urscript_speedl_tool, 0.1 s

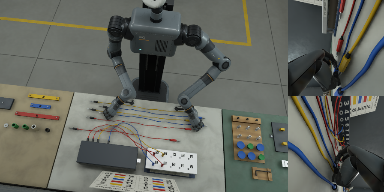R -226 1387 535, -72 70 5, -26 -20 -94, 2, tips 16 32 107, 25 56 109, 6 44 65, -13 41 58. L 417 1388 456, 71 69 -12, -3 20 98, 2, tips 17 -32 107, 25 -57 109, 6 -44 65, -13 -42 57. Base. Camera 1394, 2 90 44, 100 -3 0

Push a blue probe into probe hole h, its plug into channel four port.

speedl(in_tool([-0.015, 0.010, -0.018, 0.00, 0.00, 0.00]), a=5) # right
rq_move(255) # right
set_thumb([-0.002, 0.014, -0.006]) # right
set_index([-0.010, -0.024, -0.007]) # right
set_middle([0.000, 0.010, -0.014]) # right
set_ring([0.000, 0.000, 0.000]) # right
speedl(in_tool([-0.016, -0.006, -0.016, 0.00, 0.00, 0.00]), a=5) # left
rq_move(255) # left
set_thumb([-0.001, -0.014, -0.006]) # left
set_index([-0.010, 0.018, -0.011]) # left
set_middle([0.000, -0.010, -0.007]) # left
set_ring([0.000, 0.000, 0.000]) # left
set_base([0.000, 0.000, 0.00])
